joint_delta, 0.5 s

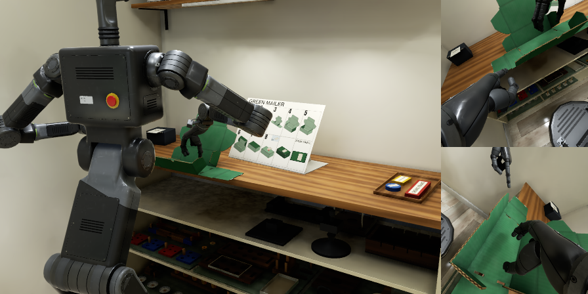R joints 43 41 -66 107 61 -54 -19, 401 -74 888, 10 -3 -99, 28 96 0, 62, tips 15 8 124, 24 85 125, 6 86 125, -9 41 66, -21 39 60. L joints -25 46 -8 127 43 -49 14, 274 215 848, -9 -26 -96, -95 32 0, 0, tips 37 -83 86, 26 -140 101, 6 -28 80, -9 -38 59, -21 -38 55. Torso joints 392. Base. Camera -1172 -861 1367, 89 37 -25, 38 -92 -3

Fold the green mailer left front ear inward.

R459475480427479563454500t500500500i500500500m500500500r500500500l500500500 L467399467484390542507500t499500500i500502502m500496493r500500500l500500500 B500500500
